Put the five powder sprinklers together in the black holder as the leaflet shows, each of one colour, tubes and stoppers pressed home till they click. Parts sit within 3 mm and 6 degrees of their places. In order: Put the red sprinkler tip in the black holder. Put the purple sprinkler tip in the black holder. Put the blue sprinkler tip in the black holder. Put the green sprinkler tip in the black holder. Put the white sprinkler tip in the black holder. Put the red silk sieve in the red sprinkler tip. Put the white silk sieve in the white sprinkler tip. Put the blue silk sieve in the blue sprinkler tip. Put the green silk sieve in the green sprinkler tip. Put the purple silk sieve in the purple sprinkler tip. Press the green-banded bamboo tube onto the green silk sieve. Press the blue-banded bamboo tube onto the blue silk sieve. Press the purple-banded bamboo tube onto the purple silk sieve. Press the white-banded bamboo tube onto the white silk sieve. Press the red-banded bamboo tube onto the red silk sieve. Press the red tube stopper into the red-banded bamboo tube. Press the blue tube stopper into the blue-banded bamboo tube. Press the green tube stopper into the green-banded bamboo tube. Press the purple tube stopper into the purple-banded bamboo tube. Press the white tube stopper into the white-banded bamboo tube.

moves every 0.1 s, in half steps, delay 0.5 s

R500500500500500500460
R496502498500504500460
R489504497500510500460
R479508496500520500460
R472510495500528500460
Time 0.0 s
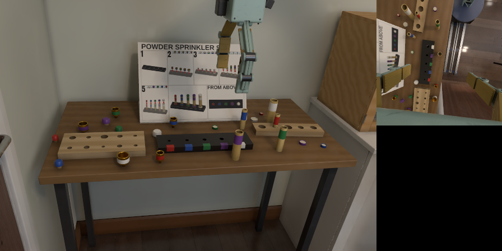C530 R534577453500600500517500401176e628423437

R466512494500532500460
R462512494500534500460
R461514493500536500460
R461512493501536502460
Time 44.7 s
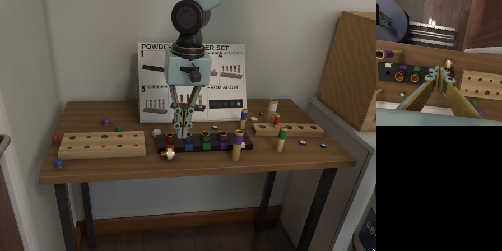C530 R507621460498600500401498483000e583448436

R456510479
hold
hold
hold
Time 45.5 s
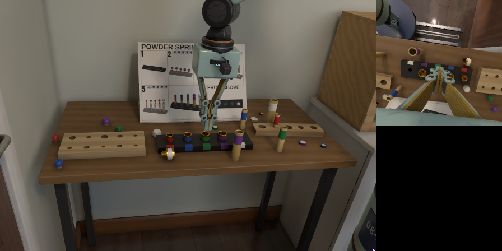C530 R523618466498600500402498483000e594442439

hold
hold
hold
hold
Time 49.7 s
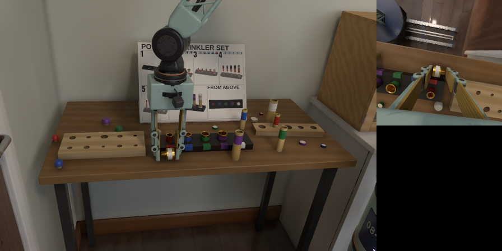C530 R492638451500600501402500479038e565462434

hold
R500480500
R500458500
R504432507
R505430516499498498500
R506448518499486498500
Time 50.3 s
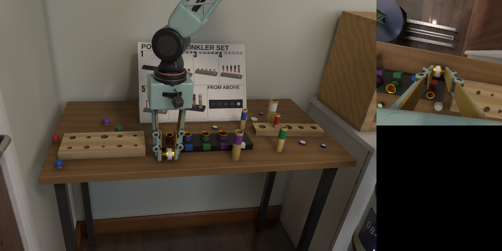C530 R492638451500600501402500479037e565461434

R502476515499472498500
R501492513499464498500
R504494514500462500500
R505496516500462500500
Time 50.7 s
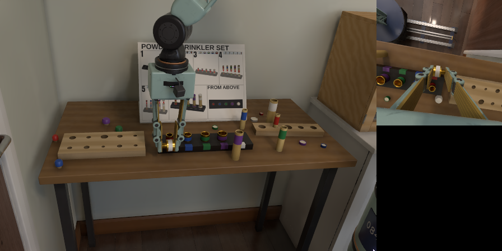C530 R493626453499600501402499478037e572455433

R505496516502462499500
R505498516502464499500
R505498516500464500500
R507500519500464500500
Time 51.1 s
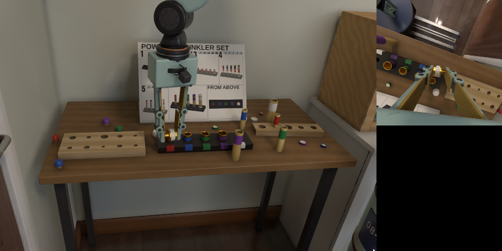C530 R493622456500600500410499456037e574454435

R505502520500462500500
R505502520500462500500
R506502522502464499500
R507500519502464499500
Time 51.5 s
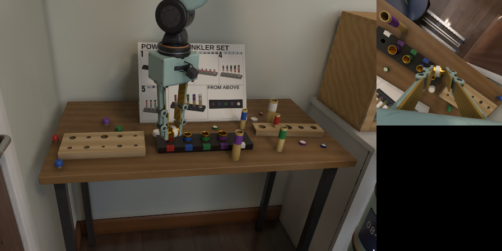C530 R494622459499600500425500433037e575454436

R507500519503462501500
R505500520501462502500
R505500520500464500500
R505502520500464500500
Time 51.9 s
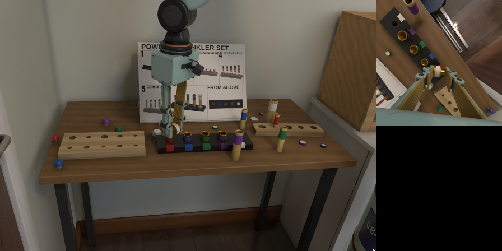C530 R495622464500600500446499416037e575454439

R507502519500464500500
R508502521500462500500
R506500522502462499500
R505500520502462499500
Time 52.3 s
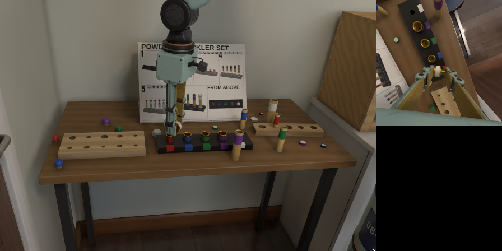C530 R496622468499600500471500404037e576454441

R505500520502464499500
R505502520500464500500
R505502520500464500500
R505502520500462500500
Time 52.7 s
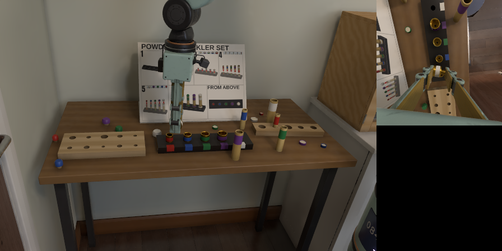C530 R498622473499600500502500400037e576454443

R507500519500462500500
R507500519500462500500
R505502520501464502500
R505502520503464501500
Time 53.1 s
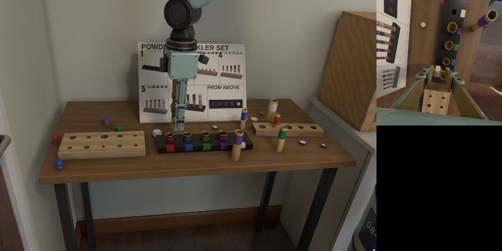C530 R499623476500600499526499403037e577455446

R505502520502462499500
R505502520502462499500
R506502522500464500500
R507502519500464500500
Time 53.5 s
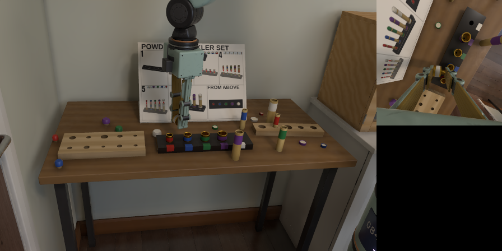C530 R500623480499600499551499414037e577455448

R507502519500462500500
R504502519500462500500
R504502519500464500500
R505504516500464500500
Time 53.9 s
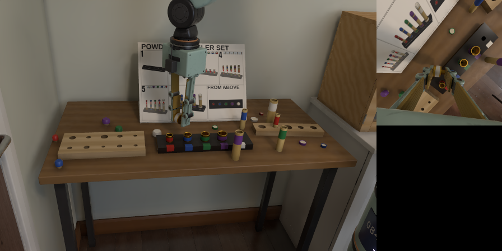C530 R501624485500600500573500431037e577456450

R505508516500462500500
R505508516501462502500
R504508514501464502500
R504506511502464499500
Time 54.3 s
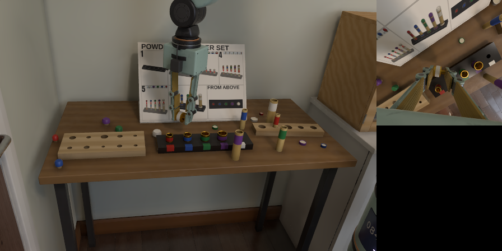C530 R502624489500600499589500454037e578456453

R504512511502468499500
R505532516500480500500
R505554520
R504556514
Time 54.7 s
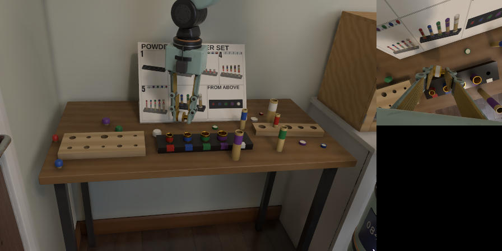C530 R503626492500600499598500479037e578457455

R503540505
R500518500
hold
hold
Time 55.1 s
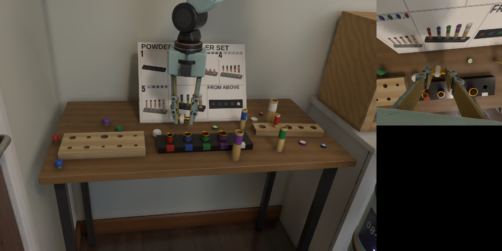C530 R504632495500600499600500495037e575461459

R500500500500500500515
hold
hold
hold
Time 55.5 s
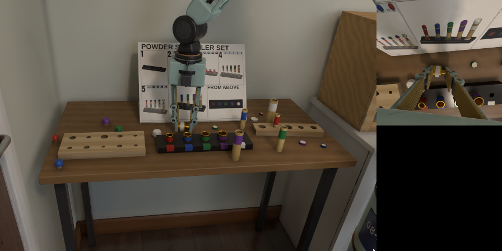C530 R504638496500600499600500495037e572463460

R500498500
R500480500
R500460500
R498436501501502497500
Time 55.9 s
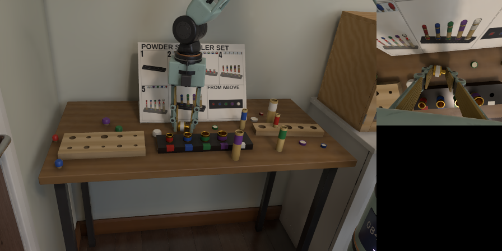C530 R504638496500600499600500495053e572463460

R497430502501508495500
R496446500503518489500
R497476499503526485500
R496496500502530480500
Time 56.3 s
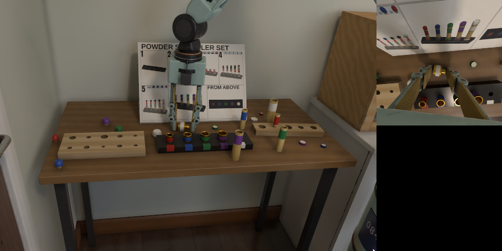C530 R504634496500600499600500495053e574461459

R498496501504532479500
R497498499504532479500
R497498499504532479500
R497500499504532479500
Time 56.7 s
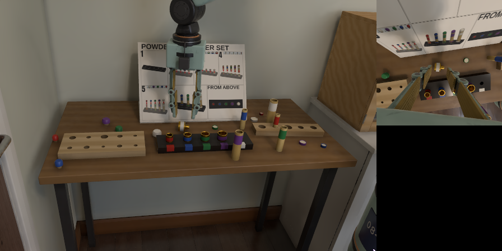C530 R504623496506600500599495484053e576458456

R497502499504532479500
R497502499507532480500
R496504500510530478500
R497502499513528479500
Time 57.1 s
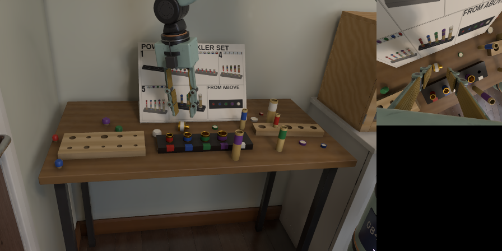C530 R503622496519598500590482461053e569464456

R496504500513528479500
R497502499513528479500
R496502500514530480500
R497502499514530480500
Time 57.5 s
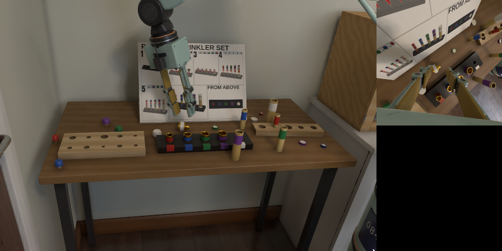C530 R502622496533595498576473441053e561472458

R496502500513528479500
R495504499513526479500
R497504499516526479500
R497502499518526480500
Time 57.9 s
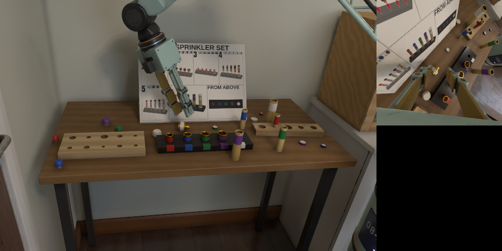C530 R501622496545589499557470424053e553481458

R497504499520524479500
R497502499521522476500
R497502499522522478500
R496504500522524478500
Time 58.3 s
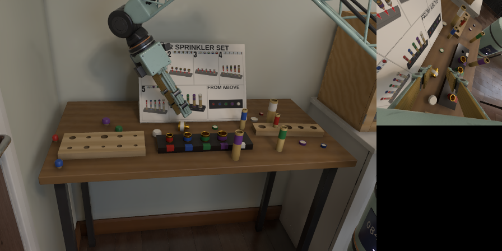C530 R501622496556582497537472411053e546491459

R498500501522524478500
R497506499520522479500
R499508498518520480500
R497516499513514483500
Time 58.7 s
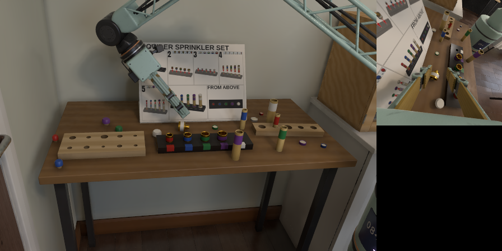C530 R500622496567574498517483403053e539502460

R498522501507508489500
R500520500
R502514499
hold
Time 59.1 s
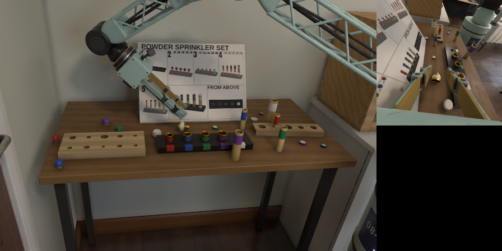C530 R499622496576565497499497400053e533513461

R500502500
hold
hold
R499516503
